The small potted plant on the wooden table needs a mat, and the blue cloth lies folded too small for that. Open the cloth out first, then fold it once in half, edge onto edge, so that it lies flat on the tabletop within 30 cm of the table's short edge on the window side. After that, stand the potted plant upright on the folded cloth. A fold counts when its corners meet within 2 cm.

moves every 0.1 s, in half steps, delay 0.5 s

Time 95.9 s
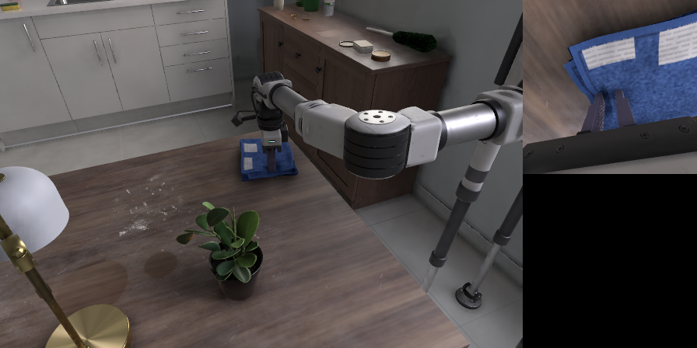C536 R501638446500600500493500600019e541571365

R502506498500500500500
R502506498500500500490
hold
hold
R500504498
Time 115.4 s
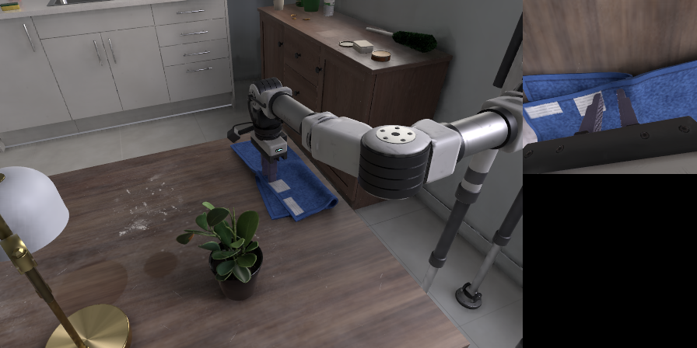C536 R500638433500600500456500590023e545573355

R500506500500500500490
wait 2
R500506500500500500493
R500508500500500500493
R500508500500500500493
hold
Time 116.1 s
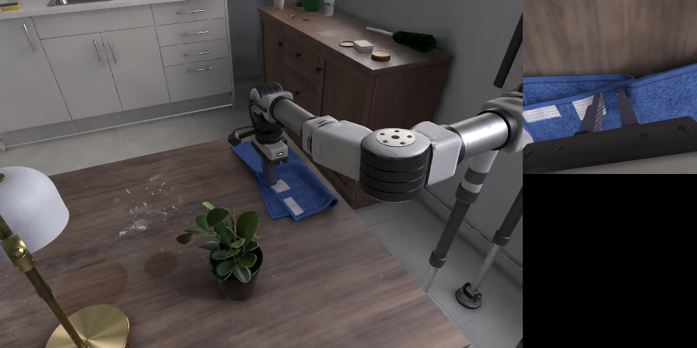C536 R500639433500600500456500590016e545573355

hold
hold
hold
R500506500500500498500
hold
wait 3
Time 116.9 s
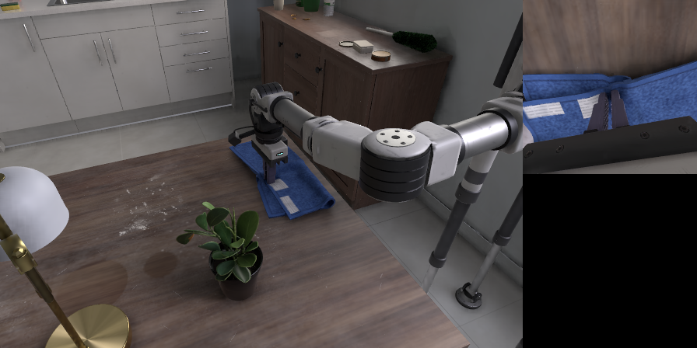C536 R500639433499600500456500590007e545573355

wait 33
R498504498
R491492498
R484476493
R480460491
R478452492
R480458493
R485468495
R491482496
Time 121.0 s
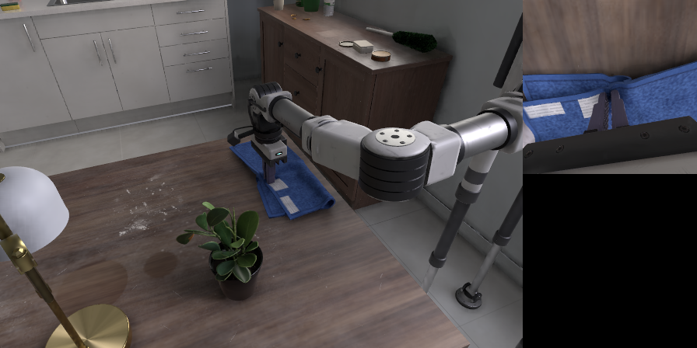C536 R498638433500600500456500590007e545572355

hold
hold
hold
hold
R500516502
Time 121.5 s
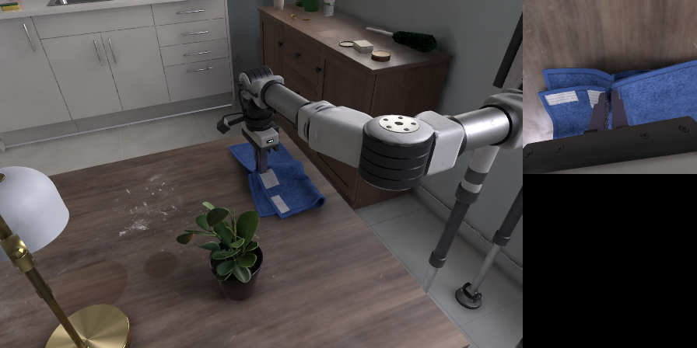C536 R494628430500600500456500590007e544567356

R502532502
R502540502
R502540500
R500536502
R500530502500500500516e500524502
R502518502
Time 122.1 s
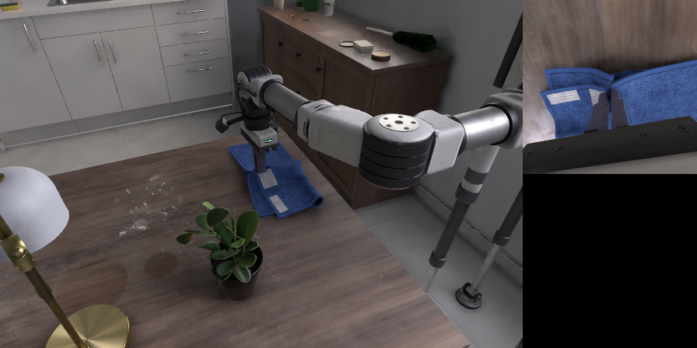C536 R494631431500600500456500590007e544569356

hold
hold
R500506500
hold
R500502498
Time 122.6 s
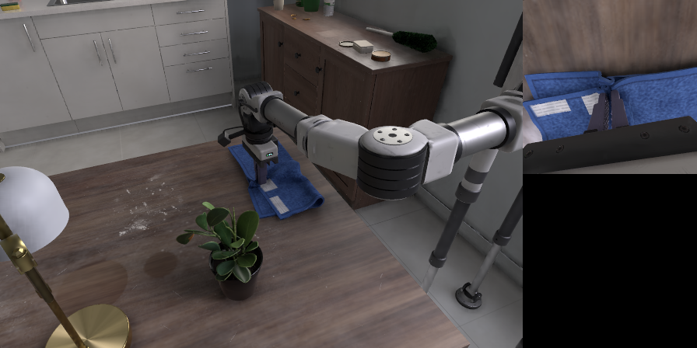C536 R494638431500600500456500590007e544574356

R500496498
R500490498
R500492500
R500496500
hold
hold
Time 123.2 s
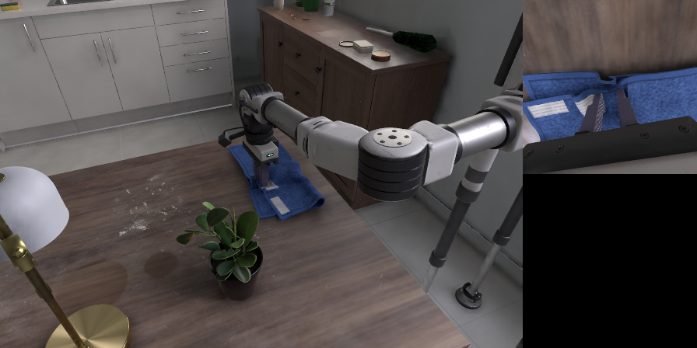C536 R494638431500600500456500590023e544574356

R500500500500500500490
R500500500500500500490
R500500500500500500490
R500500500500500500492
R500500500500500500494
R500500500500500500494
R500500500500500500494
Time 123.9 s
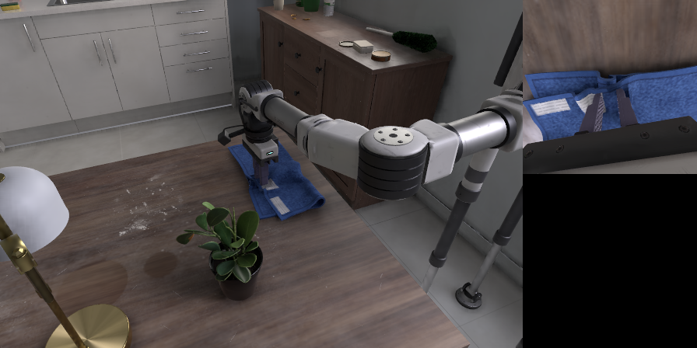C536 R494637431500600500456500590023e544573356

hold
hold
hold
hold
hold
hold
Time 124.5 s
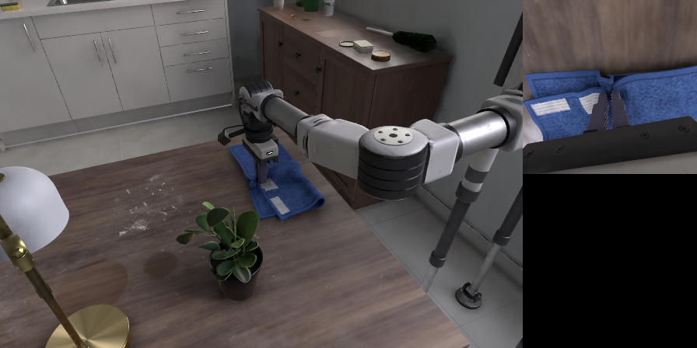C536 R494637431500600500456500590006e544573356

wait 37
R495494497
R485482495
R474472491
R470466489
R472466489
R476470490
R484482493
R493492497
R498498498
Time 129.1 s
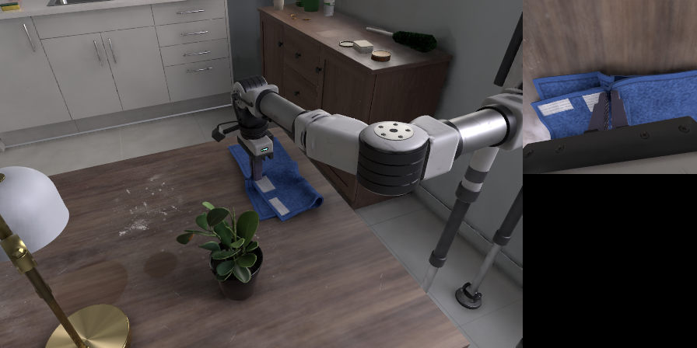C536 R490632429500600500456500590006e544570357

hold
hold
R500516500
R500532500
R502542500
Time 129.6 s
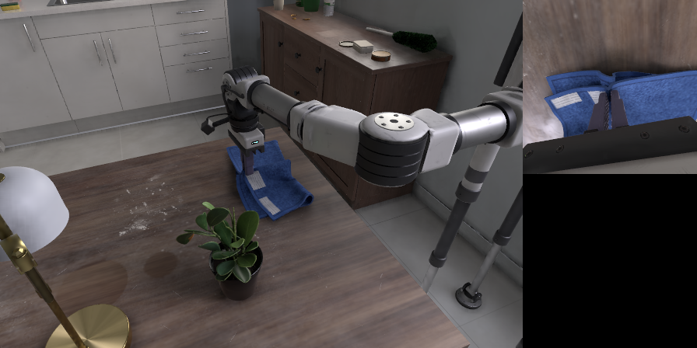C536 R486628428500600500456500590006e543568358

R502540500
R502536500
R500532500500500500517
R500520500
hold
hold
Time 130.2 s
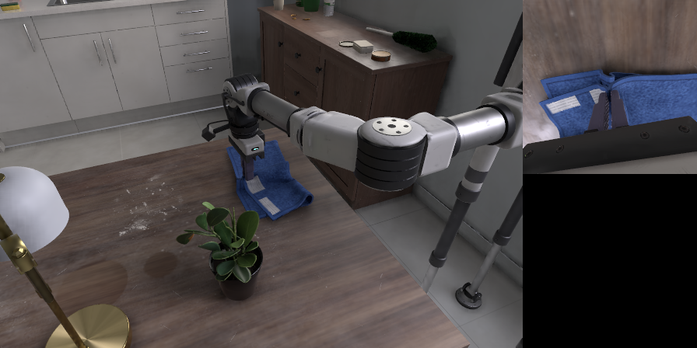C536 R486634427500600500456500590006e543572358

R502502498
R502482498
R500460498
R500448498
R500452500
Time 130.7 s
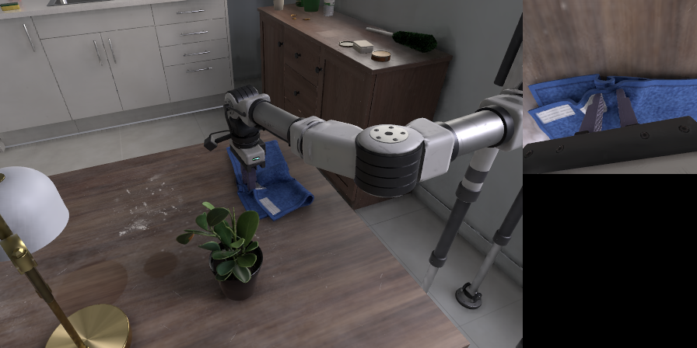C536 R486639428500600500456500590023e543573358

R500470500
hold
hold
hold
R506508487500494500500
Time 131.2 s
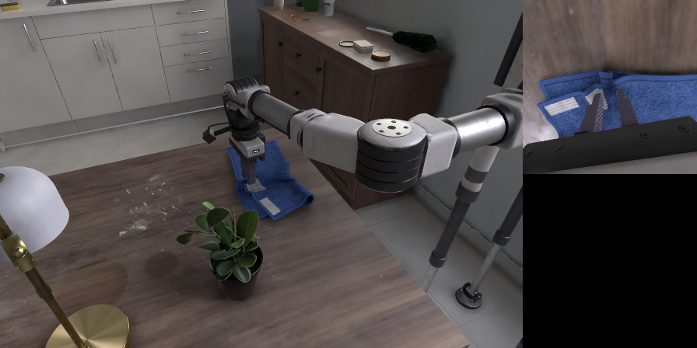C536 R486631427500600500456500590023e544569358

R513518471500488500500
R517524460500486500500
R519526460500486500500
R515526471500488500500
R509526482
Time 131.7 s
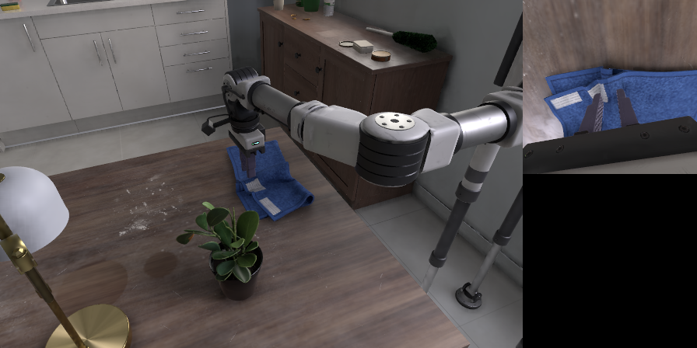C536 R487629426500600500454500589023e544568357

R503526493500498500500
R502526498
R500516500
R500506500
hold
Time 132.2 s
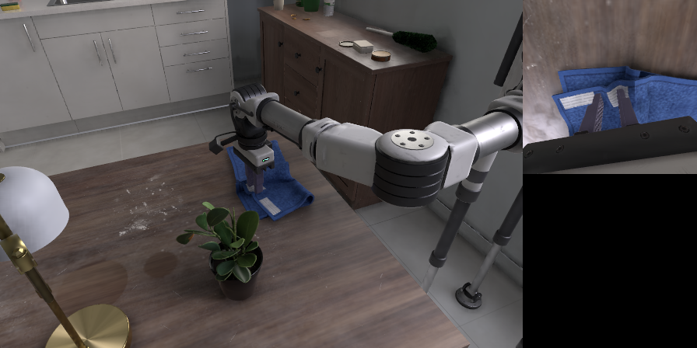C536 R491635418500600500445500584023e548571349

R500500500500500500490
R500500500500500500490
R500500500500500500490
R500502500500500500490
R500502500500500500493
hold
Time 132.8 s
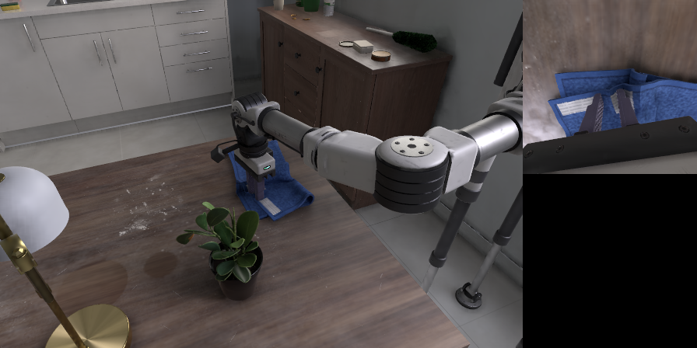C536 R491639418500600500445500583023e548573349

hold
hold
hold
hold
hold
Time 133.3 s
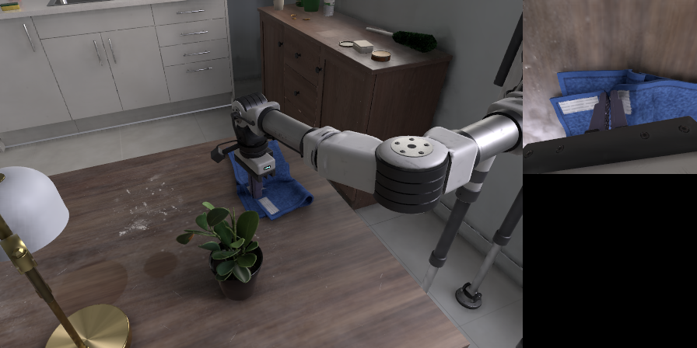C536 R491639418500600500445500583005e548573349

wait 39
R496490499
R487472496
R480456493
R478448492500502500500
R478448492
R482456493500502500500
R489470496
hold
hold
hold
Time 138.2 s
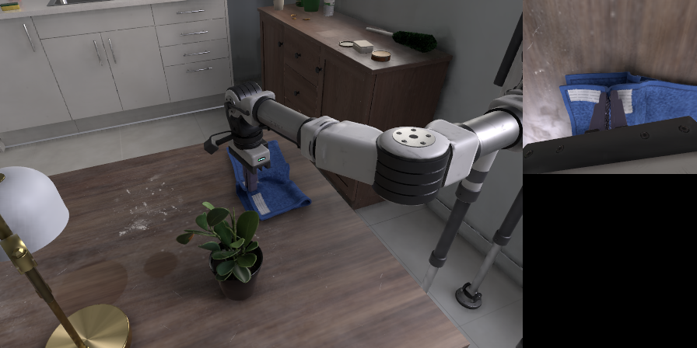C536 R486628416500600500446500584005e547567350

hold
R500500498
R493494497
R480478491500502500500
R465462484500504500500
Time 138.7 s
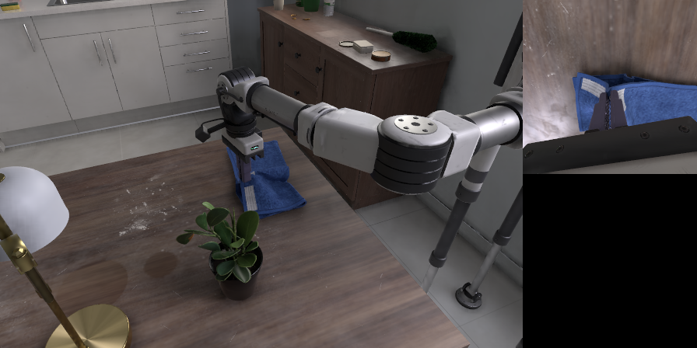C536 R485624416500600500446500584005e547565350

R449454477500506500500
R436454475500506500500
R429464470500504500500
R425476469498504500500
R423486467498504500500
R428492471
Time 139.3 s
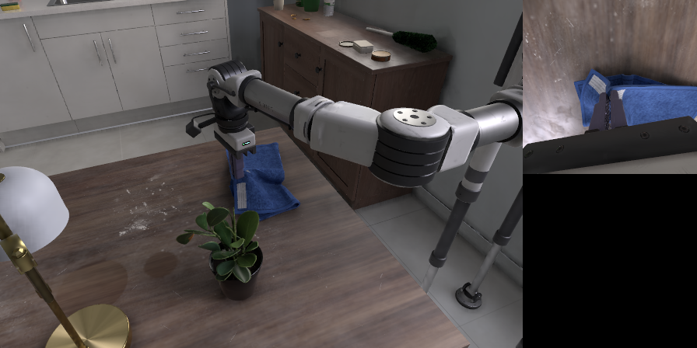C536 R478617413500600500448500586005e546562353

R442496474500502502500
R460496483
R480498491498502502500
hold
hold
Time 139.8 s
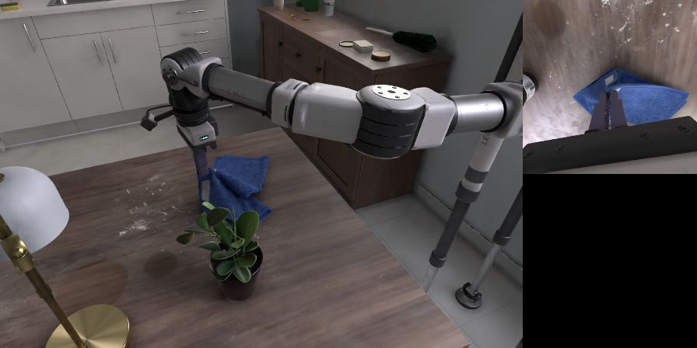C536 R457611404501600500451500587005e540560367

hold
hold
hold
hold
hold
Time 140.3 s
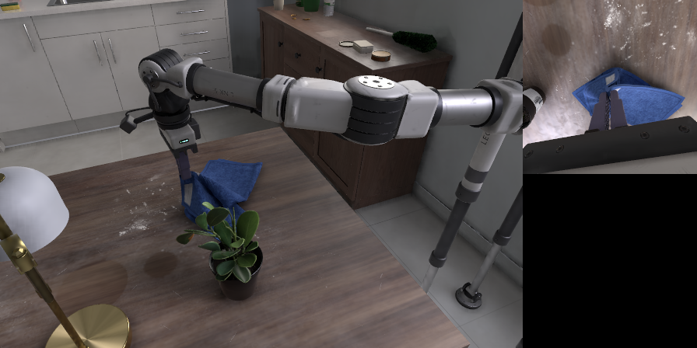C536 R454610402500600500452500588005e539560373

R524494500500502500500
R551486499500506500500
R573476497502508500500e531496413
R587474498502508500500e537494412
R595478497500510500500
R599484496500510498500
R601494498502512498500
R601504498502514498500
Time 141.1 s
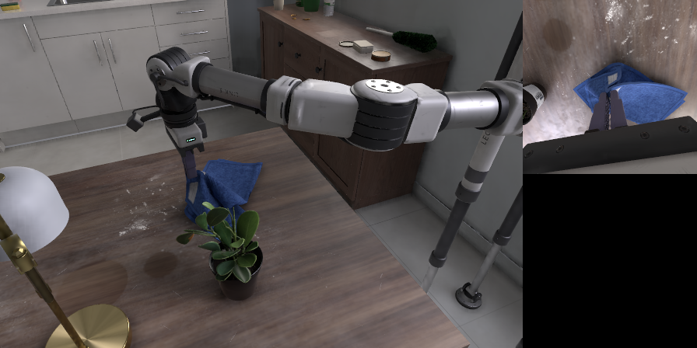C536 R461609402500600500455500589005e543559361

R601514496500516498500
R599520496500516498500
R597526497502516498500
R595532495502516498500
R589536496500514498500
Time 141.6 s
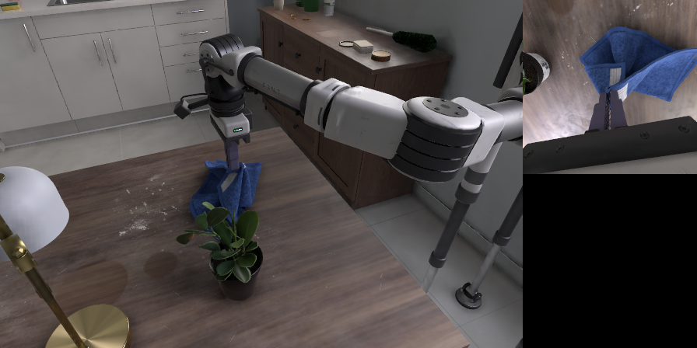C536 R488605402499600500464500593005e555557340

R583540497500512498500
R579546498500510498500
R577550498502510498500
R575550497500510500500
R571550497500510500500
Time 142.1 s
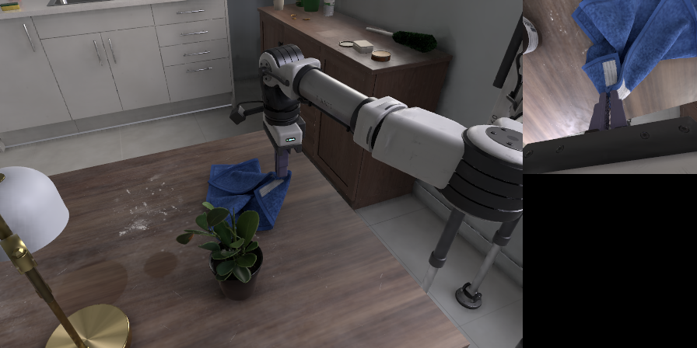C536 R511612401499600500477500597005e566560327

R561546499500508498500
R551540499502506498500e520528486
R540534499500504500500
R532528498500504500500
R520518500
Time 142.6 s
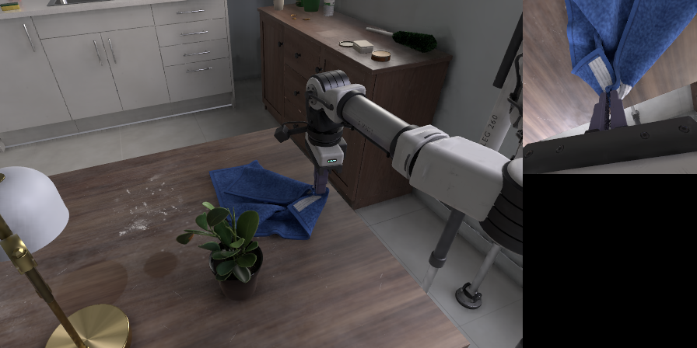C536 R531624400499600500486500599005e575566320

hold
R500500500
hold
hold
hold
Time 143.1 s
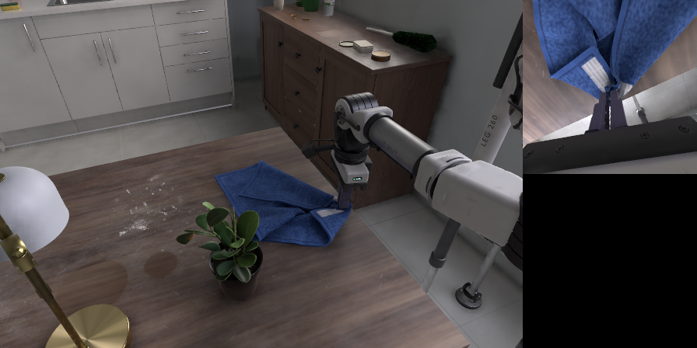C536 R543634400500600500491500600005e579571317

hold
hold
R500514500
R500526500500500500531
R500520500
hold
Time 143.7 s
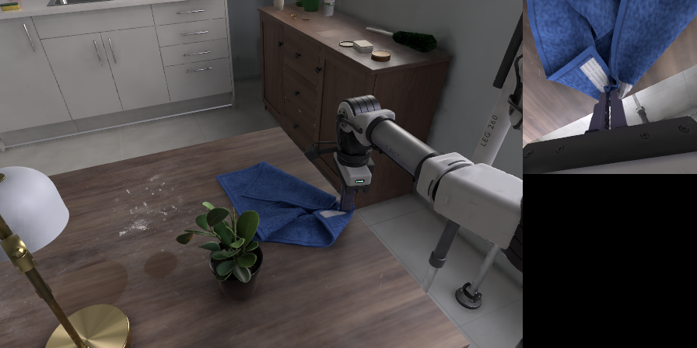C536 R543634400500600500491500600005e579571317

hold
hold
hold
hold
hold
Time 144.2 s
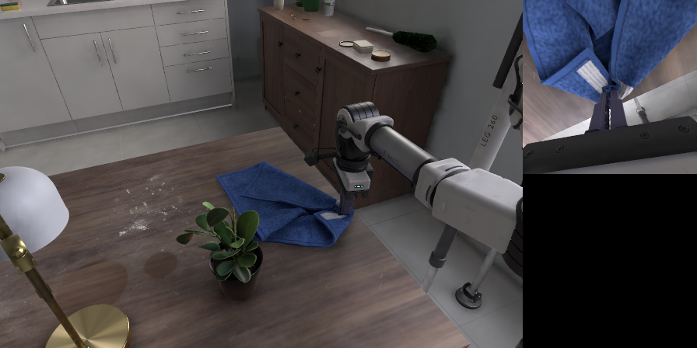C536 R543638400500600500491500600004e579573317

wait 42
R500498500
R500478500
R498456500500500500490
R489436504500502500500
R474430511500506500500
R447446522500514500500
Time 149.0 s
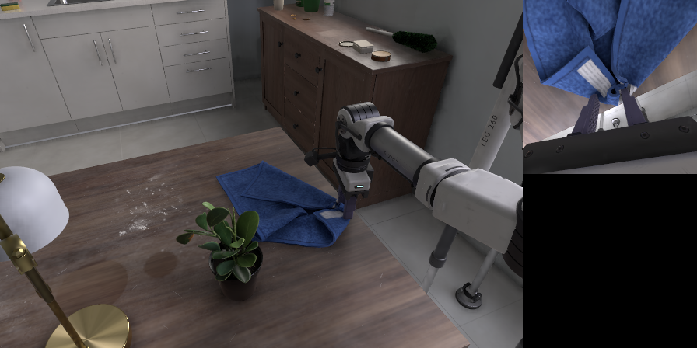C536 R543638400500600500491500600035e579573317

R425470532500522500500
R411488537500526500500e438502548
R409496537500528500500e439504554
R409504537500526500500e441506555
R407510537500524500500
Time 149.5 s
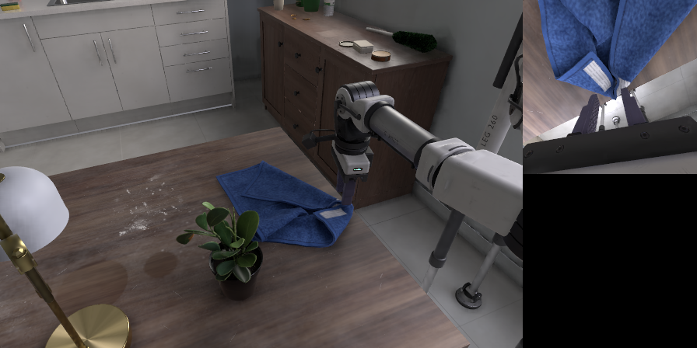C536 R537623402500600500496500600025e575565320

R407514537500524502500
R411522537500524502500
R417522534500522502500
R424522530500520502500
R442518525498516502500
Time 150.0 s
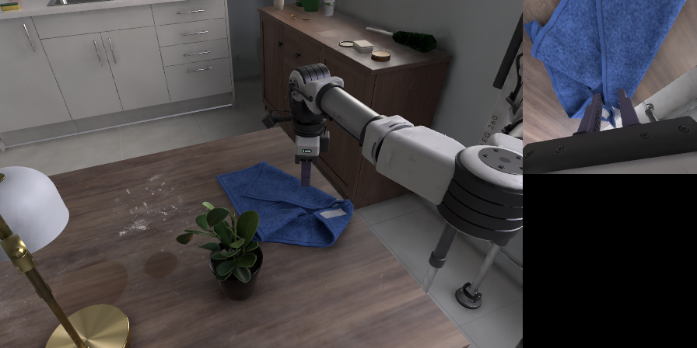C536 R516621411501600500517500599025e559566334

R459514518498512502500
R477508508500506502500
R492504501
hold
hold
